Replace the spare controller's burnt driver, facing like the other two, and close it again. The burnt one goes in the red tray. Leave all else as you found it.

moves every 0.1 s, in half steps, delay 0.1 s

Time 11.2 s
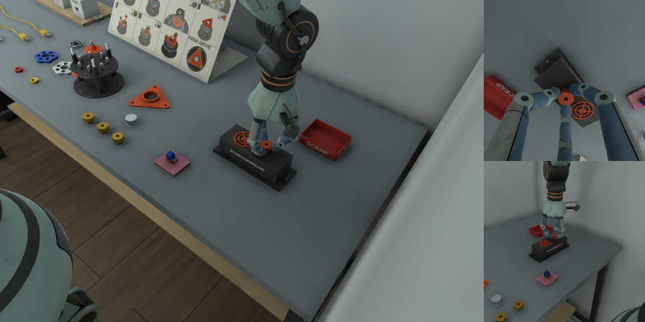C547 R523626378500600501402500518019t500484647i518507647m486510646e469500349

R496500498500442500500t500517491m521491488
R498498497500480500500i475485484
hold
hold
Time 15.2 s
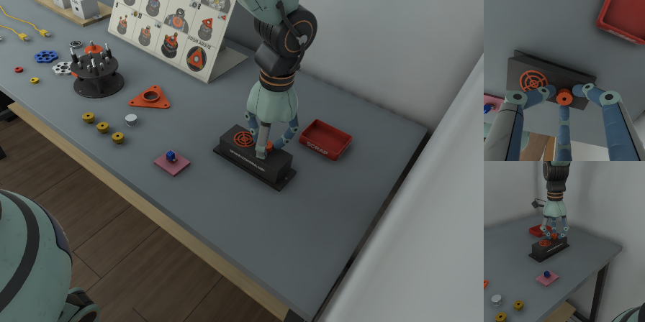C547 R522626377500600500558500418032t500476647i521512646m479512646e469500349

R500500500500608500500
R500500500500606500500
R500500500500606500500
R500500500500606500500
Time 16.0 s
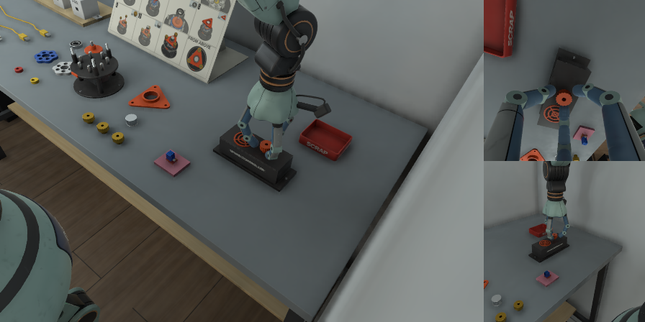C547 R522626377500600500424500435032t500476647i521512646m479512646e469500349

hold
Rt500505500i496498500m503498500
hold
Rt500505500i496498500m504498500
Rt500505500i496498500m504498500
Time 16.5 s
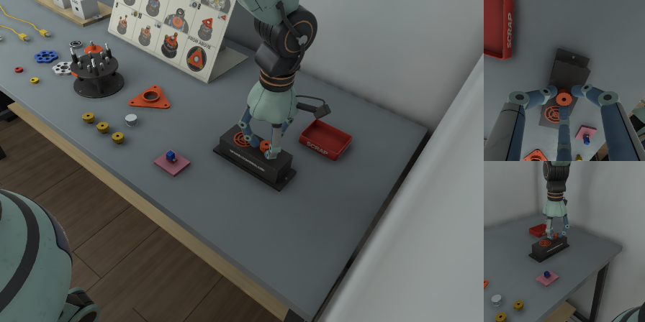C547 R522626377500600500423500436026t500479647i518510646m481511646e469500348

Rt500500499i496498500
Rt500502499i499500500m501500500
Rt500505497i495497497m505497497
Rt500509496i491495495m509495495
R500500500500490500500t500510496i490494495m510494495
R500498500500452500500
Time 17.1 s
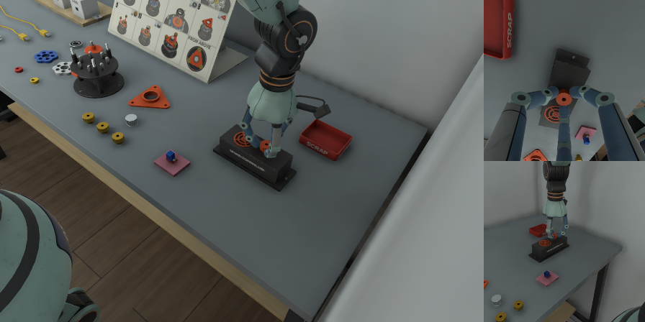C547 R522626377500600500423500436021t500481646i516509646m484509646e469500348

R500498500498416501500
R500498500498402501500
R498500501500398500500
R498500501500398500500
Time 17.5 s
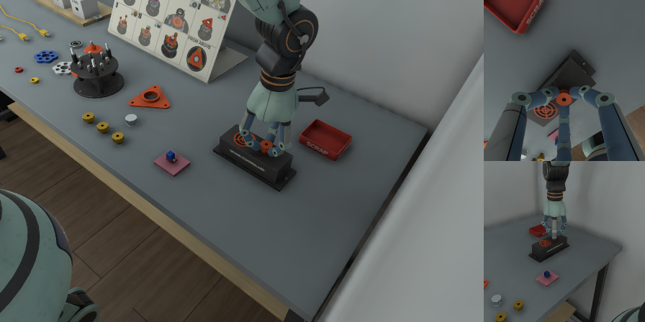C547 R522626377500600499467499406020t500482646i515509646m483509646e469500349

R499498498500398500500
R499498498500398500500
R499500498500398500500
R500500500500396500500
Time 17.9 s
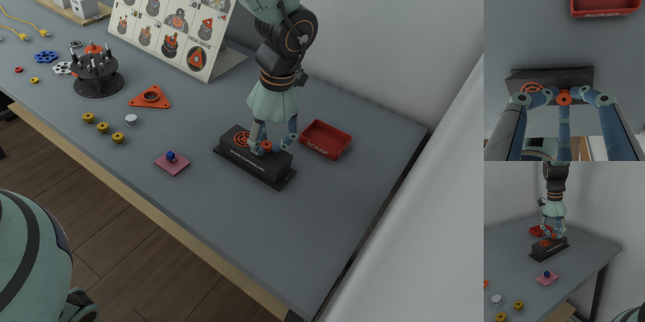C547 R522626377500600500543500410020t500482646i515509646m484509646e469500349

R499498498500398500500i491493495
R499498498500400500500
R499500498500398500500
R500500500499398498500
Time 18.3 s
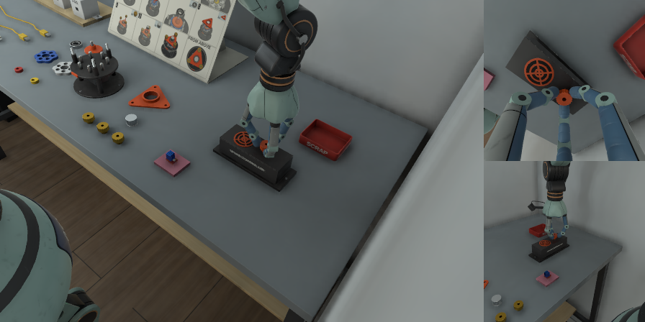C547 R522626377500600500594500466020t500482646i516509646m484509646e469500349

R500498500499396498500
R499498498500396500500
R499500498500398500500
R500500500500398500500
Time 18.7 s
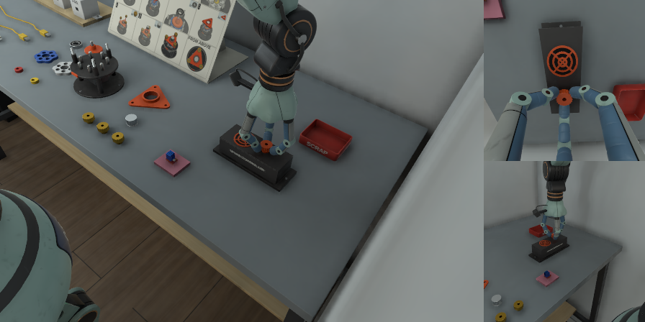C547 R522626377500600500590500543020t500482646i516509646m484509646e469500348

R500498500497398499500
R500498500499398498500
R500500500500396500500
R502500499500398500500
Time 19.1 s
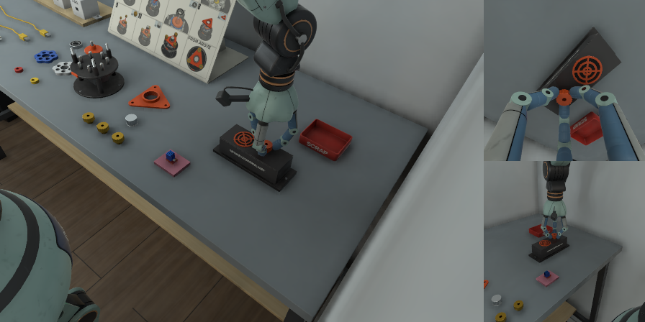C547 R522626377500600500534500594020t500482646i515509646m484509646e469500348

R502498499499398498500
R500498500499398498500
R500500500500398500500t500508497i491492494
R500500500500398500500
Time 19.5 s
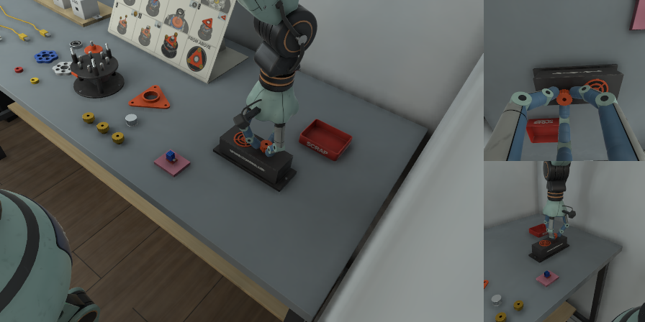C547 R522626377500600500458500591020t500482646i516509646m484509646e469500348

R500498500499396498500
R500498500499396498500
R500500500500398500500
R500500500500398500500
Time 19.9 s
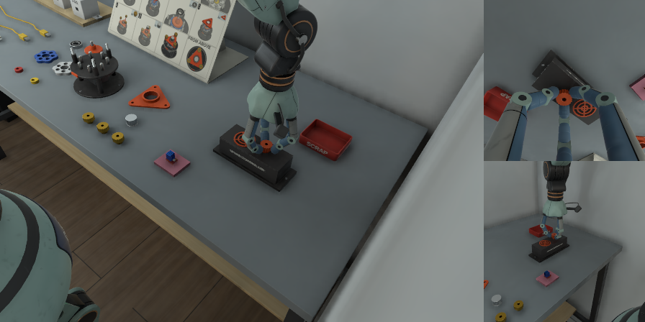C547 R522626377500600500406500534020t500482647i516509646m484509646e469500348

R500498500499406498500
R500498500499446498500
R500500500500482500500
hold
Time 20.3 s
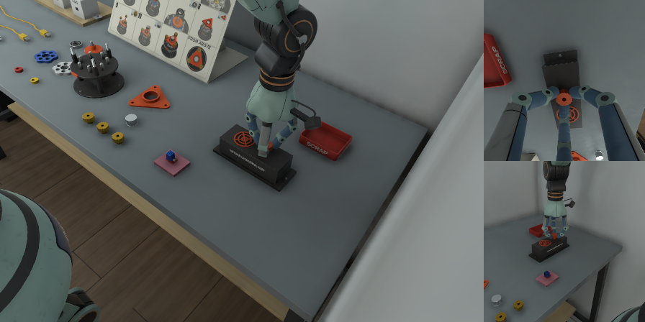C547 R522626377500600500404500473020t500482647i516509646m484509646e469500348

hold
R500498500500506500500t500506498i494495497m507496497
R500498500500516500500t500502499i498498499m502499499
R500500500500552500500t500499500i501501500m499501500
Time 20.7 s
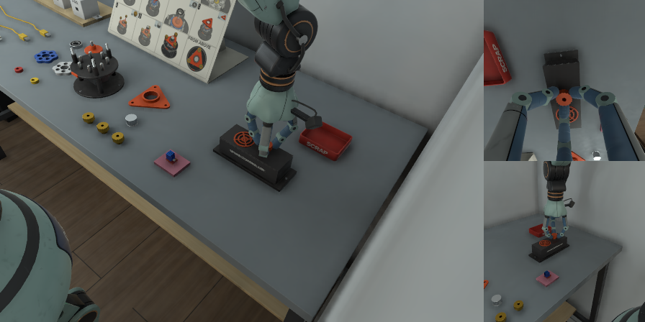C547 R522626377500600500404500473021t500481647i516509646m484509646e469500348

R500500500501590502500t500497500i502502500m497501500
R500500500501606502500t500496500i503502500m496501500
R500500500500608500500m497501500
R500500500500610500500t500498500m499501500
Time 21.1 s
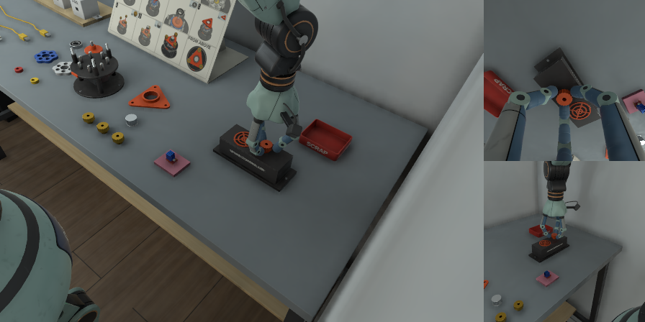C547 R522626377500600501405500530027t500478647i518510646m481511646e469500348

R500500500501610502500i501501500
R500500500501608502500
R500500500500610500500m499500500
R500500500500608500500i501501500
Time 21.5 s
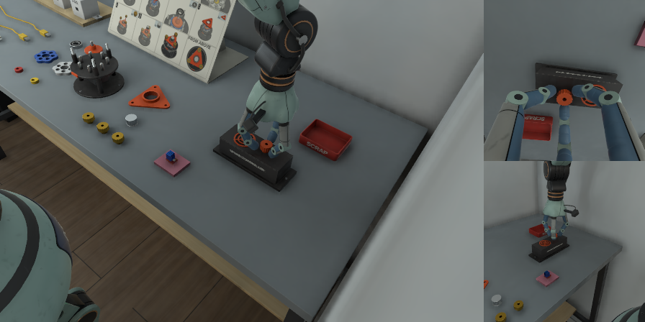C547 R522626377500600501459499591030t500476647i520511646m480512646e469500348

R500500500501608502500
R500500500501608502500
R500500500500608500500
R500500500500608500500
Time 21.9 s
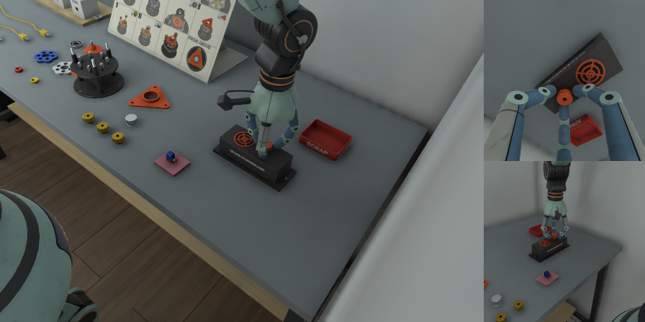C547 R522626377500600500540500592031t500476647i521512646m479512646e469500348

R500500500500610500500
R500500500500610500500
R500500500503608501500
R500500500503608501500
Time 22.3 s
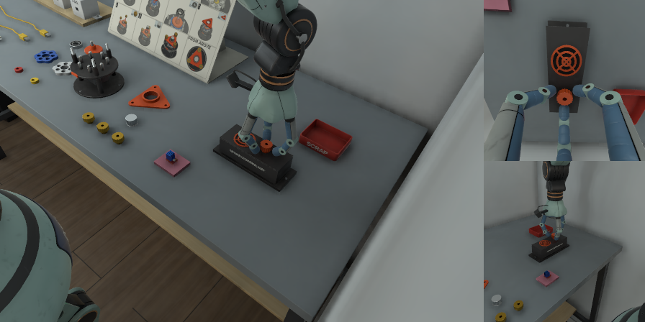C547 R522626377500600499595500533032t500476647i521512646m479512646e469500349

R500500500500610500500
R500500500500610500500
R500500500500608500500
R500500500500608500500
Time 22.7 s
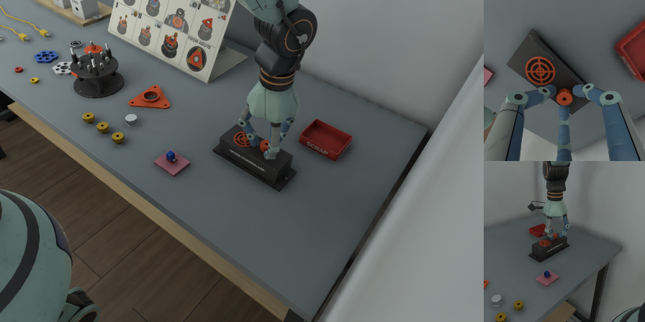C547 R522626377500600500588500452032t500476647i521512646m479512646e469500349

R500500500500610500500
R500500500500608500500
R500500500502610499500
R500500500502610499500
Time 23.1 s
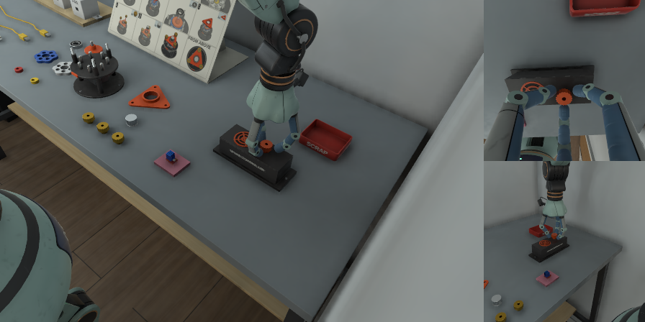C547 R522626377500600499524499403032t500476647i521512646m479512646e469500349

R500500500500608500500
R500500500501610502500
R501500502501602502500
R500500500500564500500
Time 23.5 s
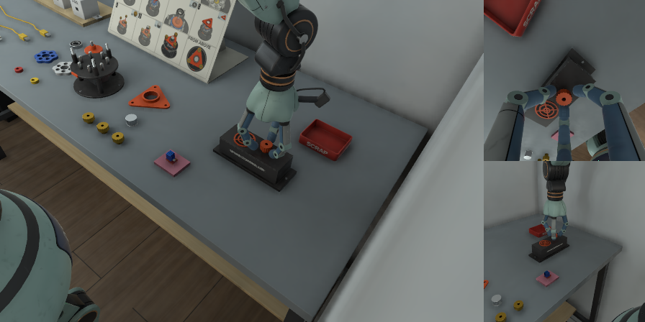C547 R522626377500600500444500417032t500476647i521512646m479512646e469500348

hold
hold
hold
Rt500506499i496498500m504498500
hold
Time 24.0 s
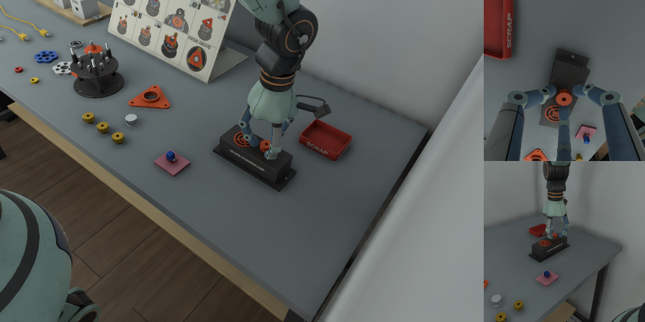C547 R522626377500600500423500436032t500476647i521512646m479512646e469500348

Rt500505500m504498500
Rt500499500i496498500m504498500
Ri496498500m502499500
Ri499499500m500501500
Rt500505499i497498498m504498498
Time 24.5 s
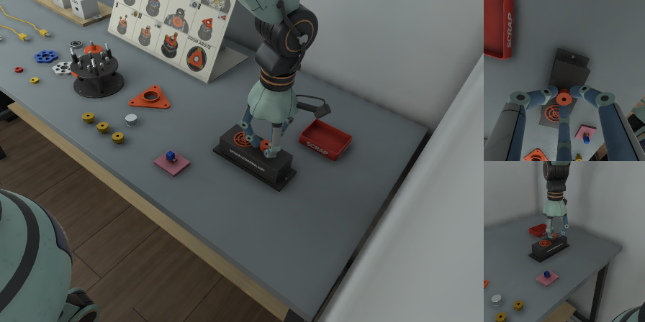C547 R522626377500600500423500436024t500479647i516509647m483510647e469500348

Rt500509497i493496496m509495496
R501500502500478500500t500507498i494497497m507496497
R500500500500436500500i493496497m508496497
R500500500500406500500
R500498500500398500500t500506497i493495496m509496496
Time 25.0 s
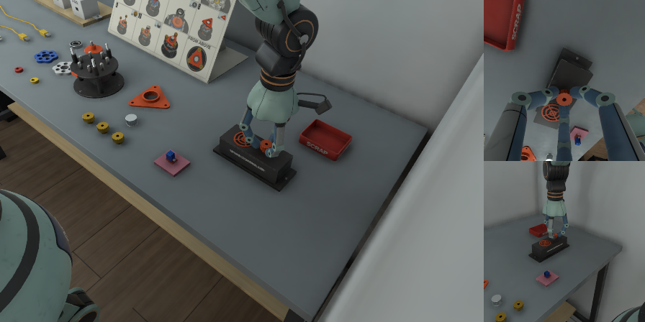C547 R522626377500600500440500420021t500481646i516510646m483509646e469500348

R500500500499398498500t500507497i492494496m510495495
R500500500499398498500t500508496i491494495m511495494
R500498500500398500500t500509496
R500500500500398500500i490494495m511495495
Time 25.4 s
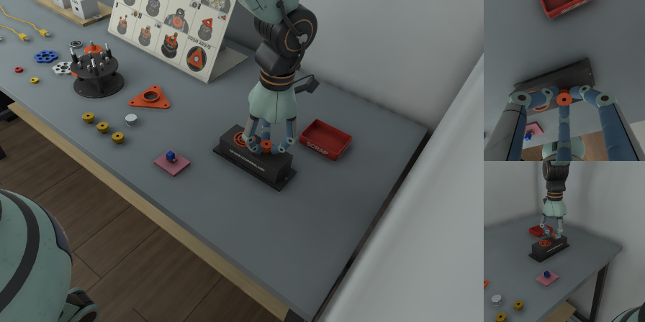C547 R522626377500600500513500401021t500481646i516509646m484509646e469500349

R500498500500398500500t500508497
R500498500500398500500
R500500500500398500500
R499498498499398498500
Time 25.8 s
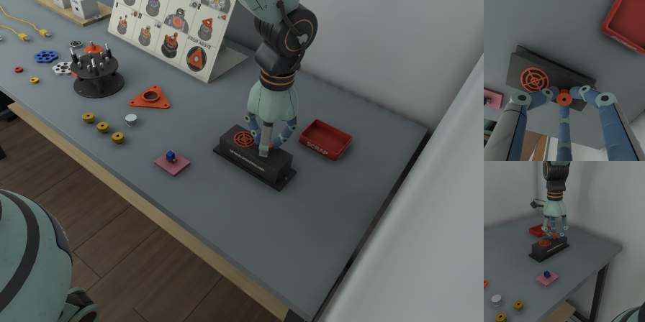C547 R522626377500600500579500439020t500482646i515509646m484509646e469500349

R500498500499396498500
R500500500498396501500
R500500500498398501500
R500498500500398500500
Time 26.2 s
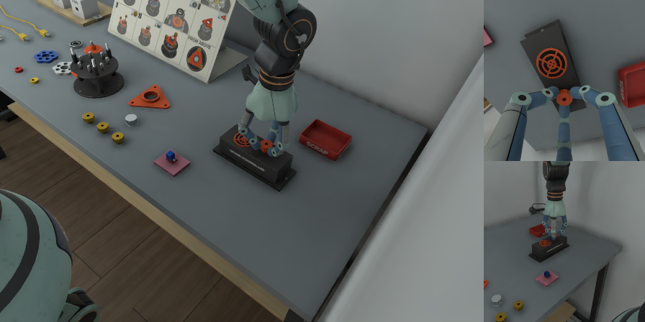C547 R522626377500600500599500513020t500482646i516510646m484509646e469500349

R500498500500398500500
R500500500500398500500
R500500500500396500500
R500498500499398498500i491493495m512496495
